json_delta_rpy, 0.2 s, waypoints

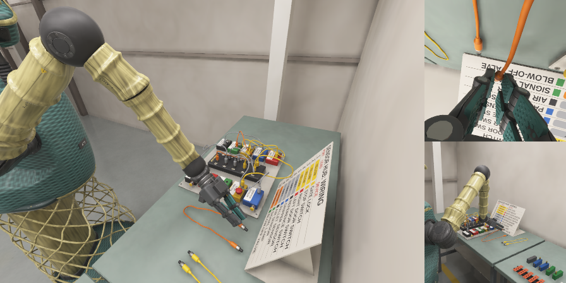R 835 -367 941, 58 -61 -54, 73 69 0, 14. Base. Camera 750 -790 1510, 3 85 -52, 100 -7 -5

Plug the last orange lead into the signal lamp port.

{"arm": {"position": {"x": 4.3, "y": 15.1, "z": 36.5}, "rotation": {"roll": 5.1, "pitch": 4.4, "yaw": -11.8}, "grip": 0.00}, "base": {"forward": 0.1, "left": 0.0, "turn_left": 0.0}}
